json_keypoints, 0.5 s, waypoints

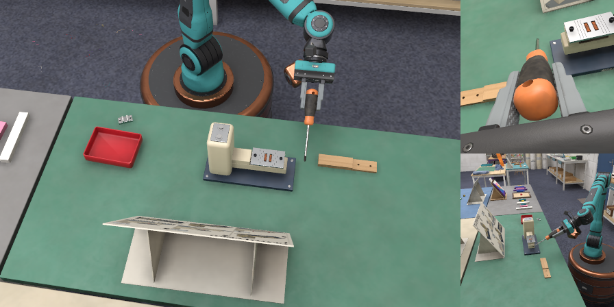R 584 428 154, 89 0 -47, 0 -100 0, 33. Camera 1519 351 1295, -54 -9 -83, -14 99 -2
{"arm": {"points": [478.1, 427.9, 210.0, 584.4, 454.0, 154.3, 584.2, 401.1, 154.2]}}

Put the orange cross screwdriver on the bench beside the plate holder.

{"arm": {"points": [448.1, 435.5, 94.1, 566.3, 457.7, 73.8, 566.5, 414.0, 73.9]}}
